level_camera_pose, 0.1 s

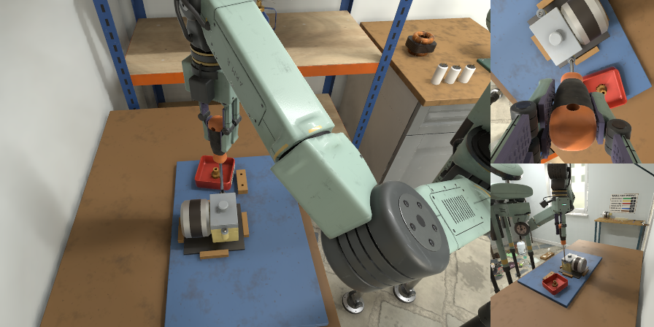R -48 382 435, 0 100 0, -88 0 47, 31. Camera 632, 0 73 69, 100 0 0
R488596359500600500412500547031

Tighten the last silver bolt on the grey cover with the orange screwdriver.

R489596358500600500446500584020
